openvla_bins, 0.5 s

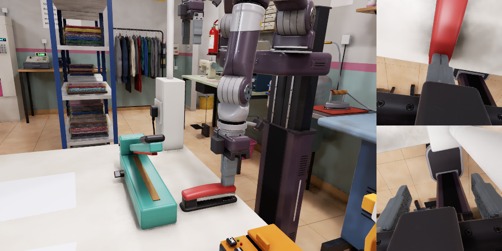R 10 -296 921, -3 96 28, -36 -27 89, 94. L 98 135 656, -3 96 27, -36 -26 89, 0. Camera 365, 3 -96 -28

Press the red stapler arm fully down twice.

128 128 128 128 128 128 255 128 133 131 128 128 128 14
